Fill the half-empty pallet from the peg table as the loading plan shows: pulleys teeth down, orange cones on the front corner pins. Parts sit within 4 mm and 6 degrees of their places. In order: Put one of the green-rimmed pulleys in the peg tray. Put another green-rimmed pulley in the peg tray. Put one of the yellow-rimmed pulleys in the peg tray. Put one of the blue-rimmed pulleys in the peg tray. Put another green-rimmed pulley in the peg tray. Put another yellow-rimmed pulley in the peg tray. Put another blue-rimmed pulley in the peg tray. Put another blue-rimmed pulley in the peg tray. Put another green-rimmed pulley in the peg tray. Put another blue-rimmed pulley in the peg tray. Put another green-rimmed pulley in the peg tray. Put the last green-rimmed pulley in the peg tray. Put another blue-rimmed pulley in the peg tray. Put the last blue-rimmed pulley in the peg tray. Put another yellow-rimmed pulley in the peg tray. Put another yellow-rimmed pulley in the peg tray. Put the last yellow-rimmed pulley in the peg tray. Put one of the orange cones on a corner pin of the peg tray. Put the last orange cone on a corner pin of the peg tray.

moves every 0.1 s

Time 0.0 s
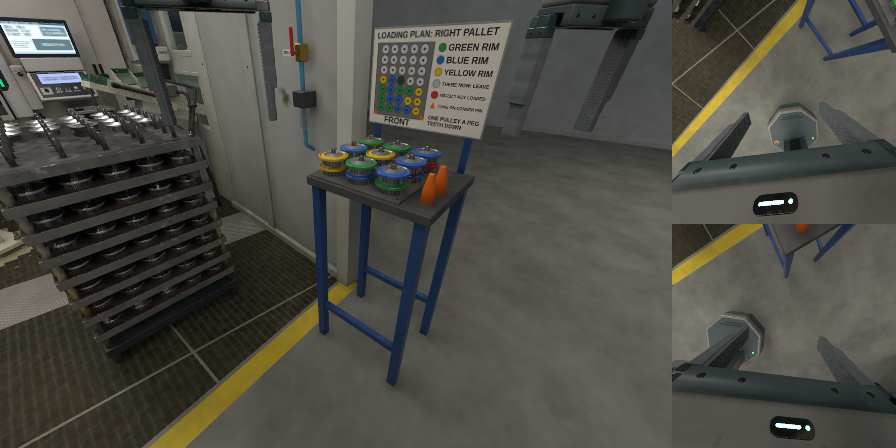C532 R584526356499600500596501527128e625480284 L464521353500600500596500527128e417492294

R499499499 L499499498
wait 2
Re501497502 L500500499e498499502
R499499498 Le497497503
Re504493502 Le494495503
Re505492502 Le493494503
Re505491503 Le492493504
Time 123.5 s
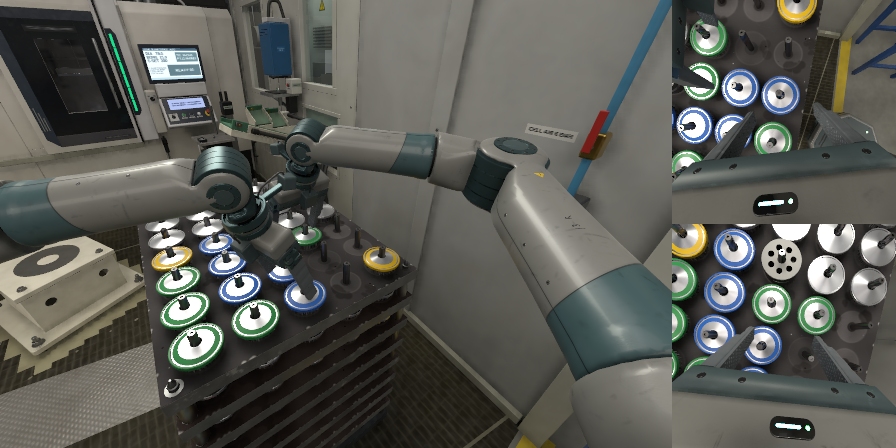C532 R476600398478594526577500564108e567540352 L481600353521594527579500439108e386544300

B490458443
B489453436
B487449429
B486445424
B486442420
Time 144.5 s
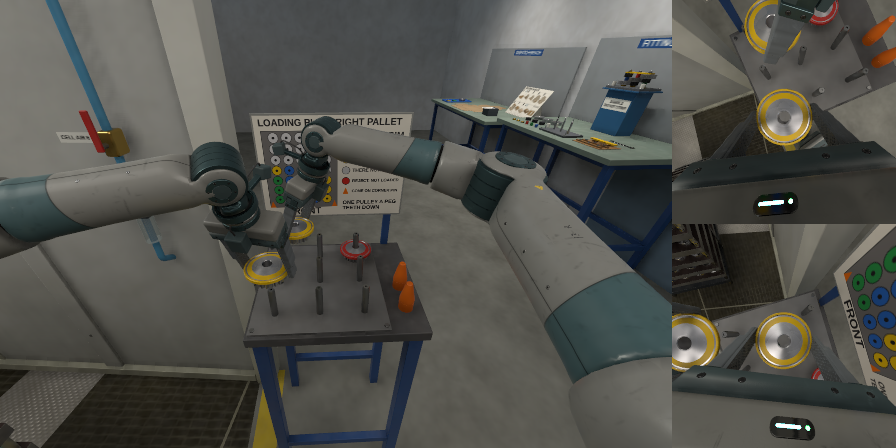C532 R476600400468594514539500592098e572547352 L468600362507594533597501477096e387543302

B516516535
B520520545
R498498499500500500500 B523524553
B526528561
B529532568
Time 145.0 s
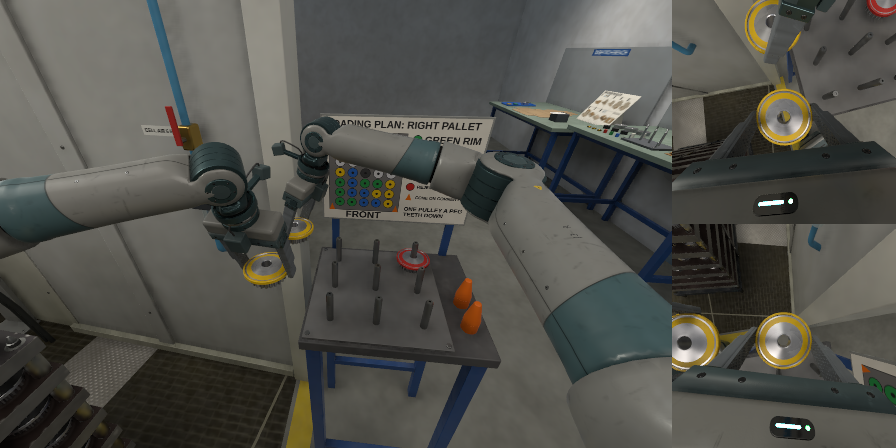C533 R476600400468594513539500592098e572547351 L468600362507594533597500477096e387543301

B532534575
B533536580
B534538583
B535539584
B535539585
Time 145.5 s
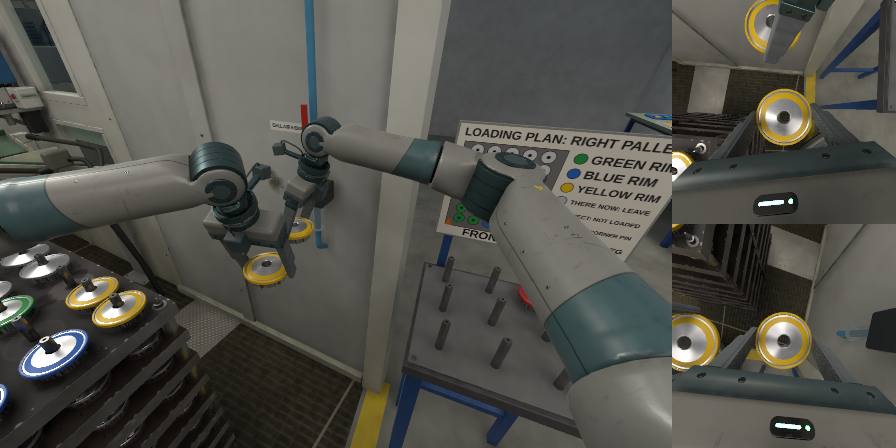C533 R476600400468594513539500592098e573546351 L468600362508594533597500477096e387543301

R500496497 B535539584
B534538582
B533536578
B530533574
B528531567
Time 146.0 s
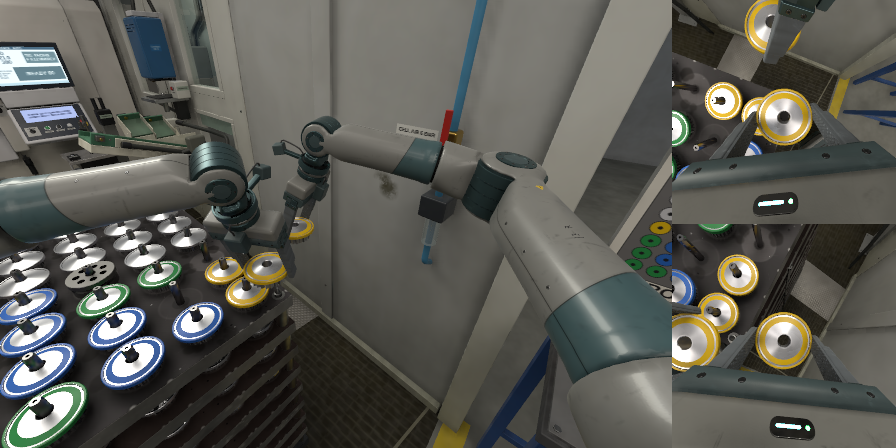C533 R476600399469594513539500592098e573546351 L469600362508594533597500477096e388543301

L501497497501499500500 B525527560
B522523552
B518519543
B515514533
B510510522
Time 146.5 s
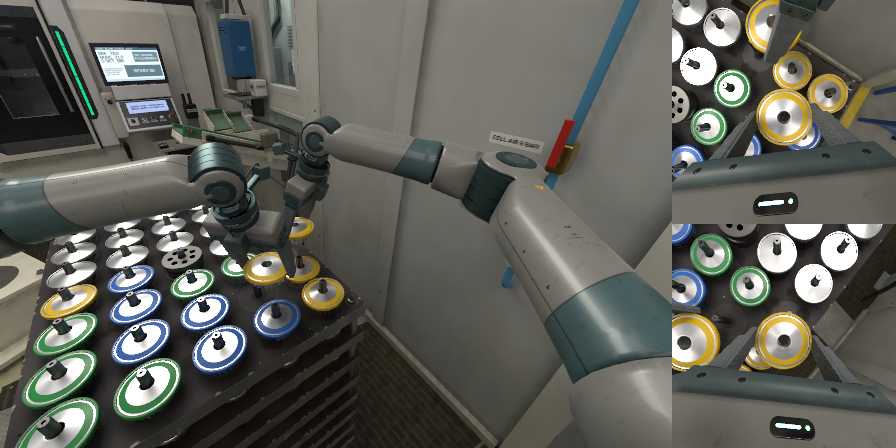C533 R476600399469594513539500592098e574546351 L469600362508594534598500478096e388543301

L503497499 B505505512
hold
hold
hold
hold
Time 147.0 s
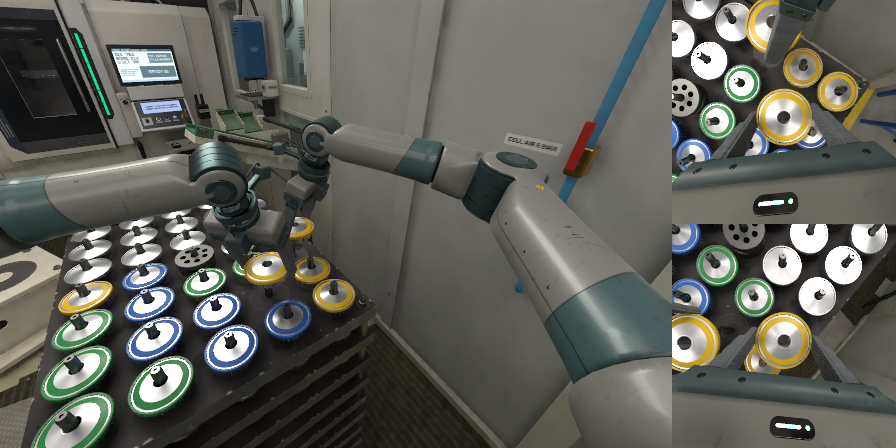C532 R476600400468594514539500592098e573546352 L468600362507594534598500478096e387543302

hold
hold
hold
hold
hold
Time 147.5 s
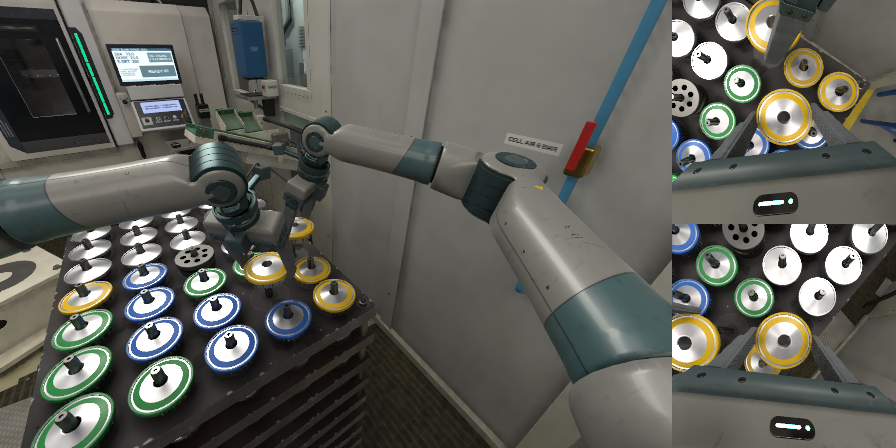C532 R476600400468594513539500592098e573546351 L468600362508594533598500478096e388543302

hold
R500498499 L499498499
R497498503 L497498503
R493499509 L493499509
R489502515501499500500 L490502515500499500500
R486507518 L488507518
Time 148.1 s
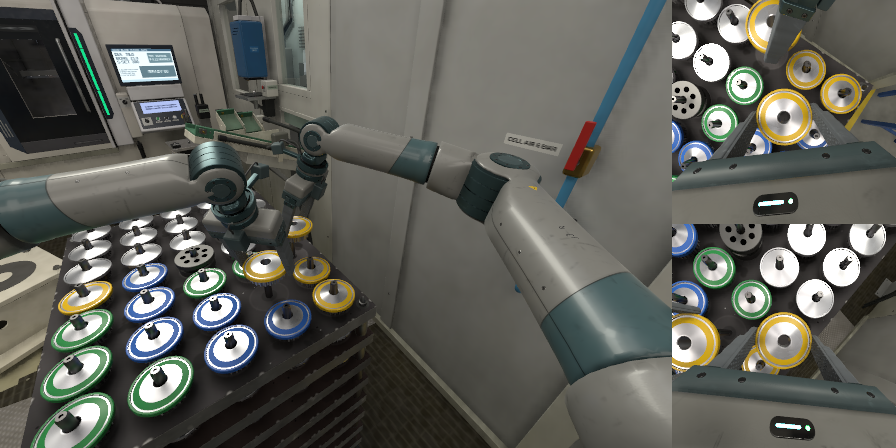C532 R474600403468594513539500592098e570547352 L467600365507594533598500478096e387544302

R488511514 L490510514
R493513509 L493512509501499500500
R497514503 L497514503
R500517500 L499517500
R500525499 L500525499
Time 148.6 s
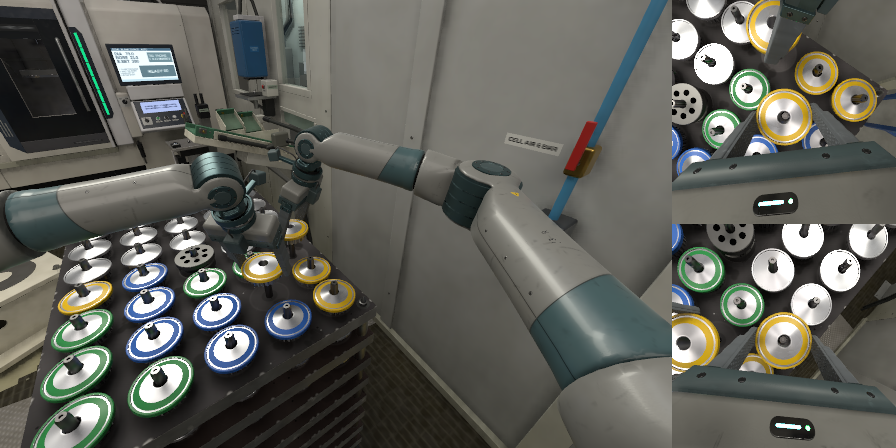C533 R471606407468594514538499593098e565551352 L464606369507594534598500479096e387548302

R500532499 L500532499
R500535499e497520501 L500535499
R501533499e498517500 L500534498
R501525498 L500525498e501514501
R501517498 L500517498
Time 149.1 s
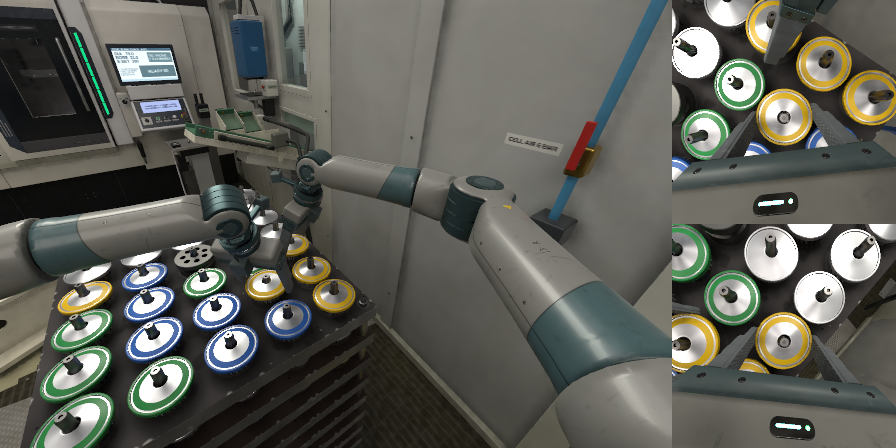C533 R471620407468594514538499593098e566557352 L464620369507594534598500479096e387556302

L500508498
hold
hold
hold
R500500498500499500514 L500499499500500500514
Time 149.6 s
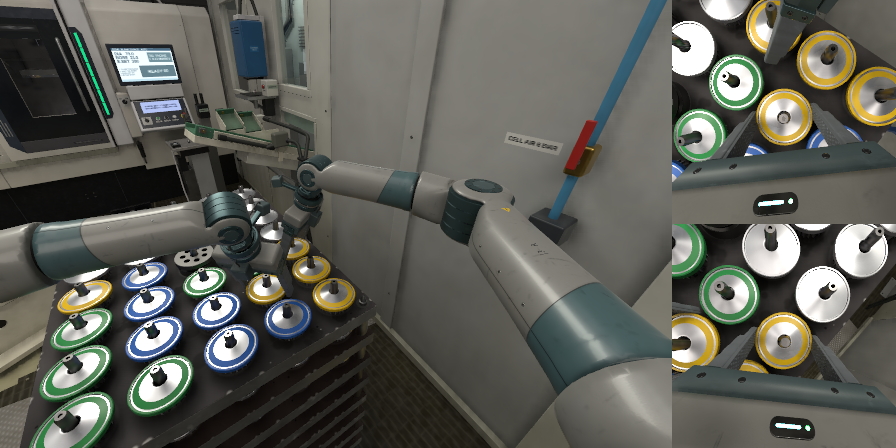C532 R471622407468594514538499593098e566558353 L464622369507594534598500479096e387556302

R500500498500499500511 L500499499500500500512
hold
hold
R500492499 L501493499
R500478499 L501479498
R500464499 L501465498
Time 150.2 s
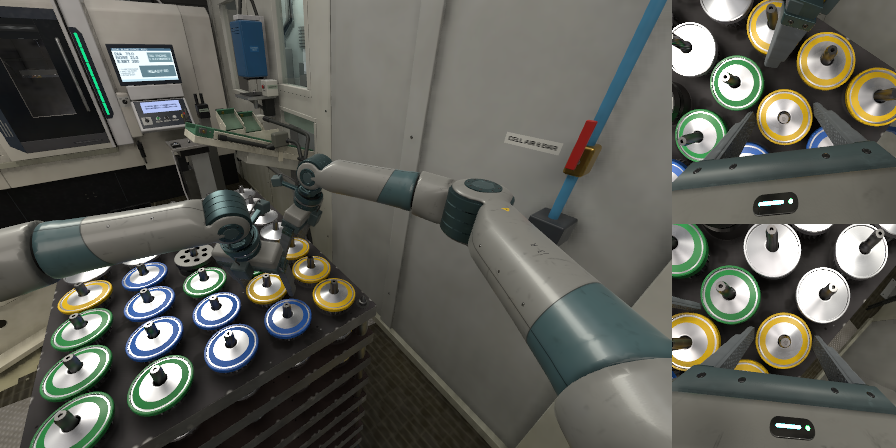C532 R471620407468594513537499593109e566558353 L464620369507594534598500479108e387555302

R501457498 L500457498
R502460498500504500500 L500460499501500500500
R504469499501511501500e503481499 L500469500502500500500
R509479497502518502500 L500479501503500499500
R516485495503522503500 L500485502504500499500
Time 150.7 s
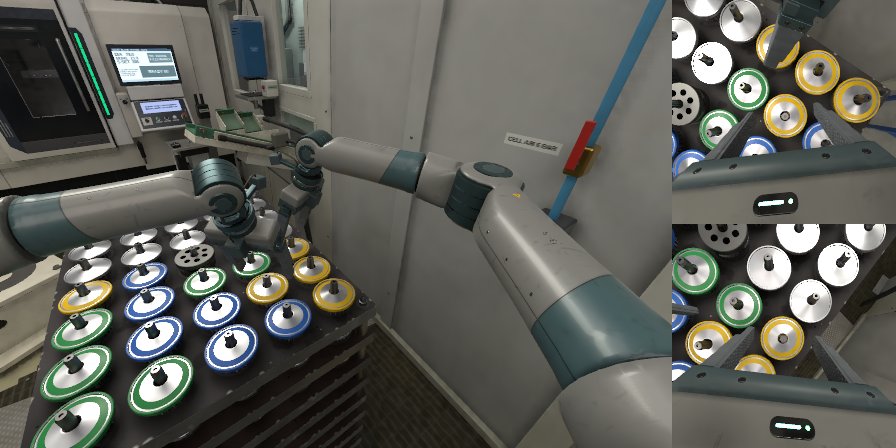C532 R472607407469593517545499589109e567550352 L464607369507593535598500479108e387548302

R524487491503523503500 L500487504505500499500
R533488488503523503500 L500487505505500499500
R541488485503523503500 L500489506504500499500
R549490482502523503500 L500490506504500499500
R556490479502522503500 L500492506504501499500
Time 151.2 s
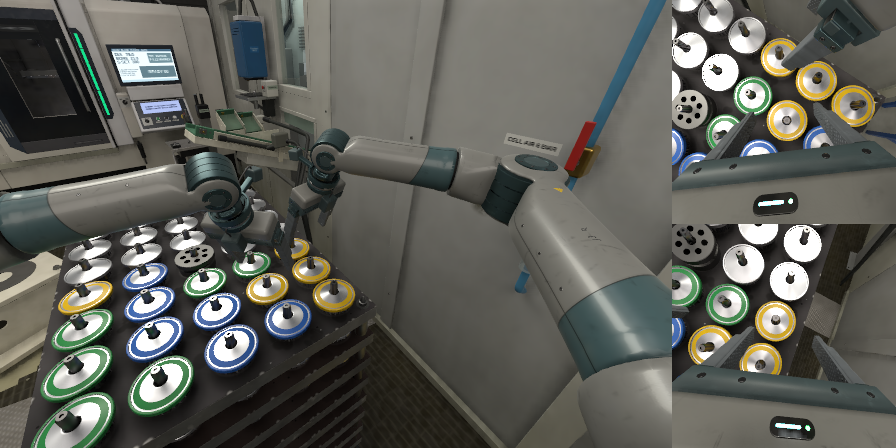C532 R485603403473591531571498570109e583547350 L464603372509591541598500479108e385547301

R560491476502521503500e555494484 L500493506
R562492475502519503500 L500494506503500499500
R563493474502518503500 L500494505503500500500
R559495476501516502500 L500495505503500500500
R551495479501513501500 L500496505
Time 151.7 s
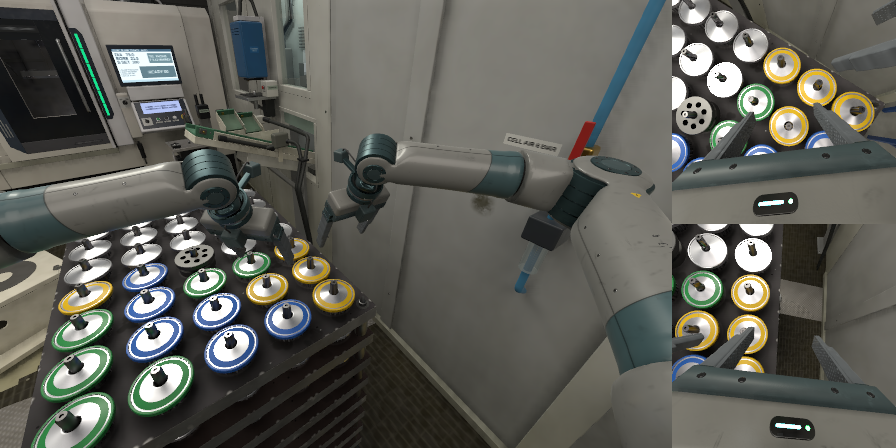C532 R509600394478589541588500548109e606546342 L464600375510589544598500479108e385547301

R537497484500509500500 L500497504502500499500
R522498490500505500500
hold
L499499499500500500500
hold
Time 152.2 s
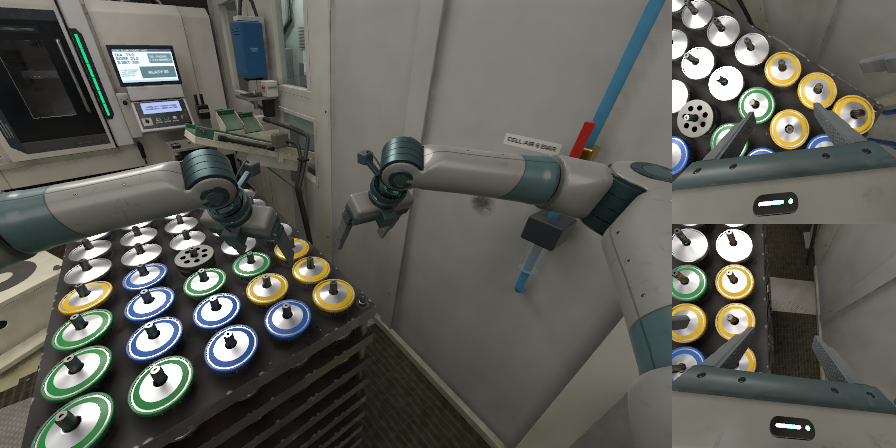C532 R519599390481588543591500541109e614546338 L464600376510588546598500479108e385548301

hold
hold
B498497496
B494493488
B488488479
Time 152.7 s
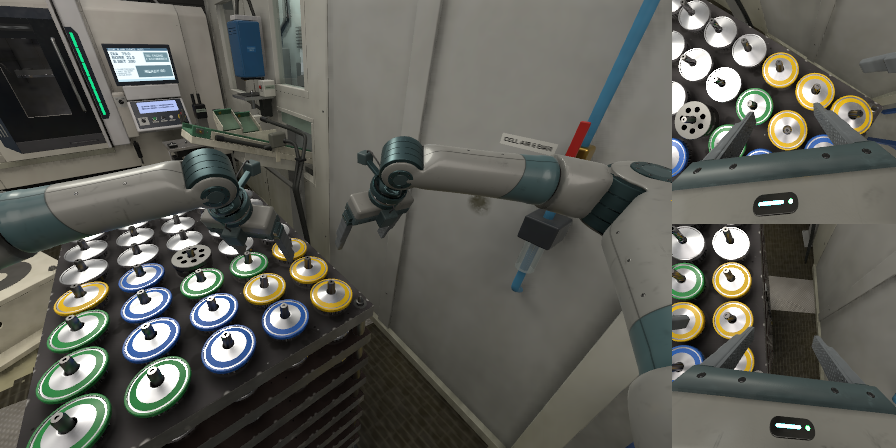C532 R519600390481589542591500541109e615546338 L464600376510588545598500479108e386547301

B483483470
B478477462
B473472454
R501499499 B469468446
B465465439
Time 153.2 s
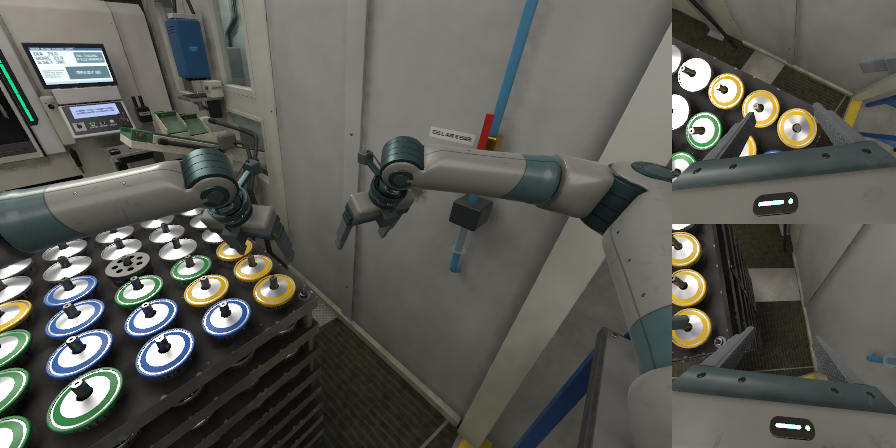C533 R519599390481589542591500541109e614546338 L464600375510588545598500479108e385547300

B461462432
L500498498 B458459427
B455457422
B453455419
B451453416
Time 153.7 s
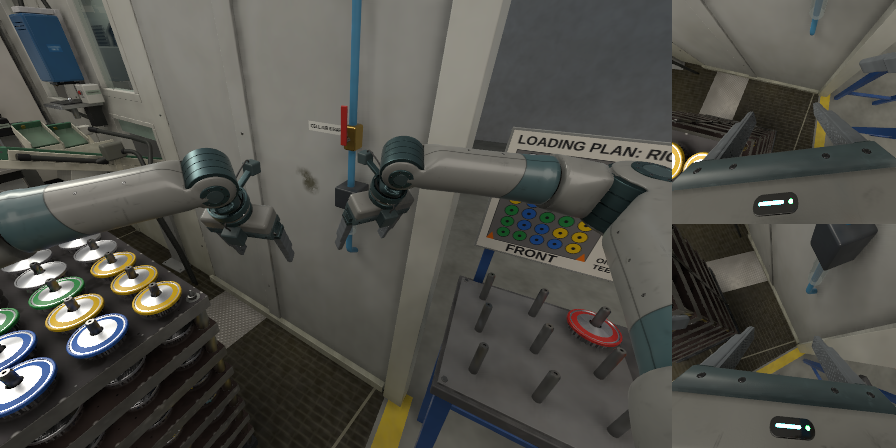C533 R519599389481589542591500541109e614546338 L464600375510589545598500479108e385547300

B450452414
B449452413
B449452413
B449452414
B450453415
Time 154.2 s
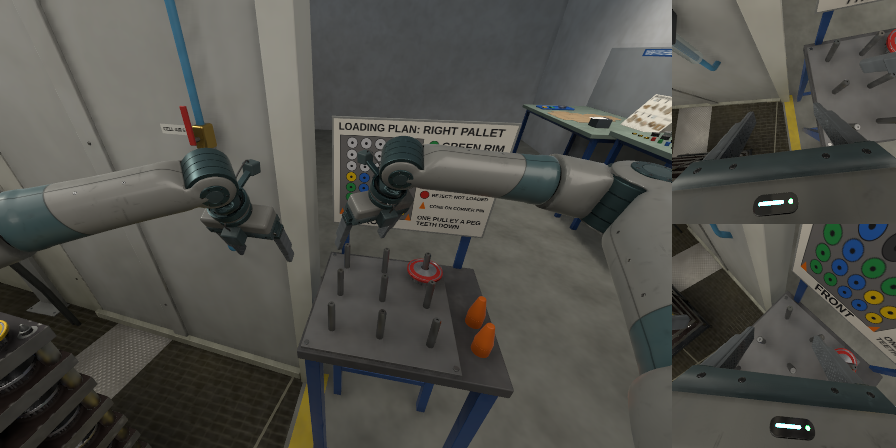C533 R519599390481589542591500541109e613546338 L464600375510589545598500479108e384547300

B453455418
B455457423
B458459428
B461462433
B466466439
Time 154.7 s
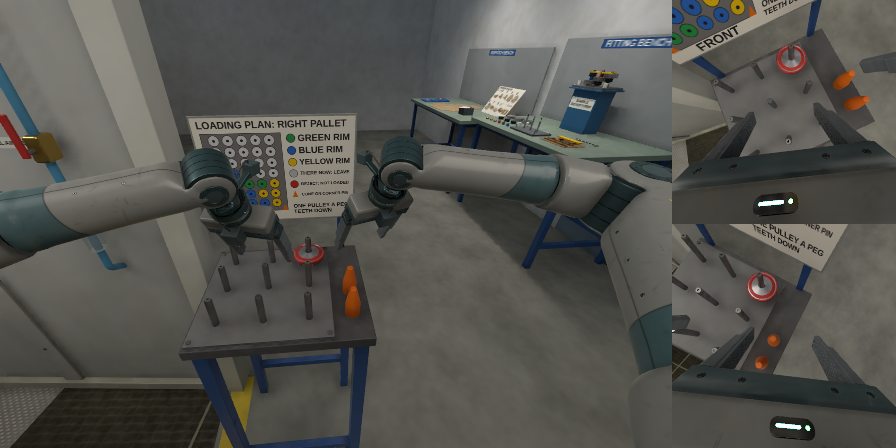C532 R519599390481588542591500541109e613546338 L464600376510589545598500479108e384547301

B470470446
B474474453
B478478462
B483482470
B489487479
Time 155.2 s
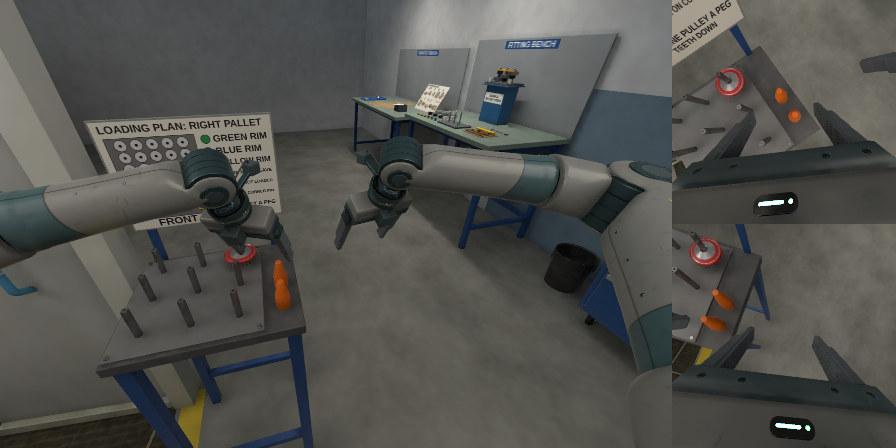C532 R518599390481588542591500541109e613546339 L463600376510589546598500479108e384547301

B494493488
hold
hold
hold
hold
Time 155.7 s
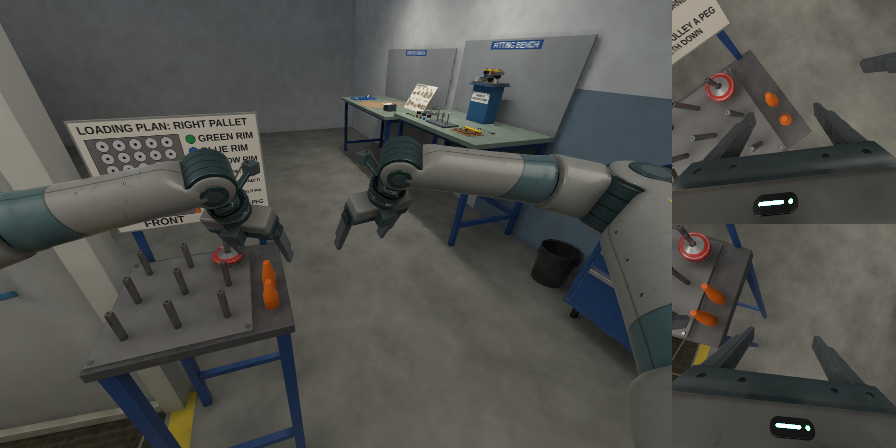C532 R519599390481589542591500541109e614546338 L464600376510589545598500479108e385547301

hold
hold
hold
hold
L497511499500500500460
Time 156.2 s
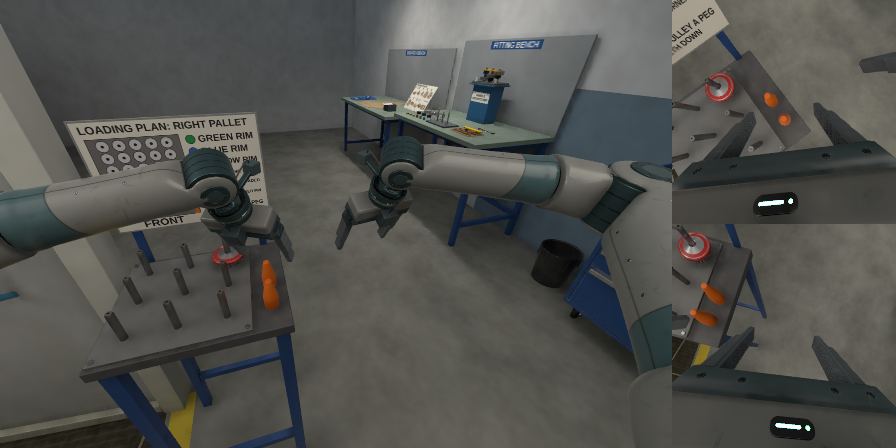C532 R519599390481589542591500541109e614546338 L464600376510588546598500479108e385547301

L495524500500499500460
L493542500500499500467
L493553501501499500500
Re499501501 L495562500e497538499
L498565499e501539500
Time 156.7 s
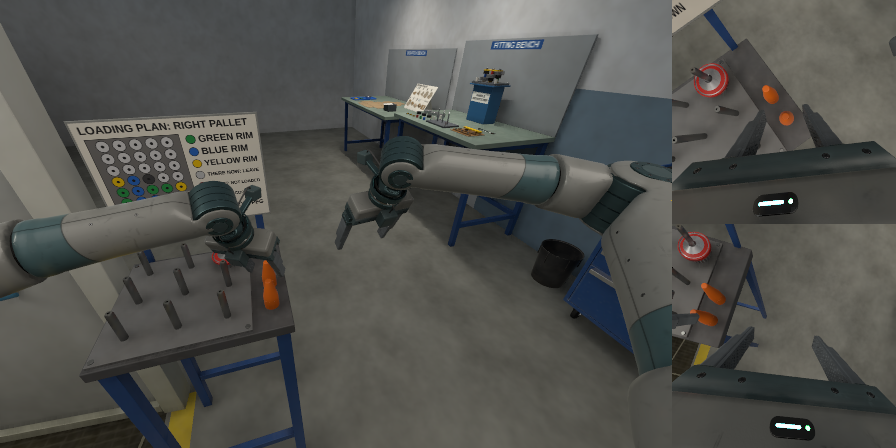C532 R519599390481589542591500541109e614546338 L462615376509588546598500480068e383557300

L499562499500499500506e501537499
L500555499e502534499
L500542499
L499529498
L500516498
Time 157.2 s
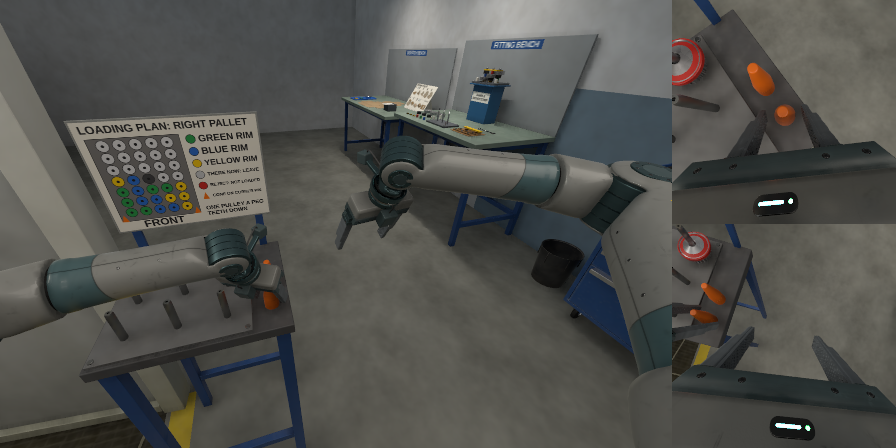C532 R519599390481589542591500541109e614546338 L462636376509589546598500480064e384569300

hold
hold
hold
hold
R500499499500500500460 L499499499501500500460
